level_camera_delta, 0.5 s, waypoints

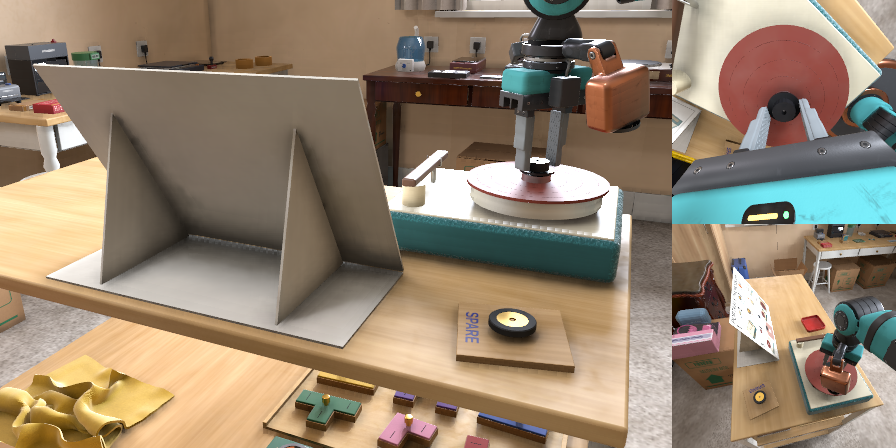R 273 218 805, 0 100 0, 92 0 40, 42. Camera 341, -1 36 93, 100 2 0

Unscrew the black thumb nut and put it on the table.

R500500500500635500500
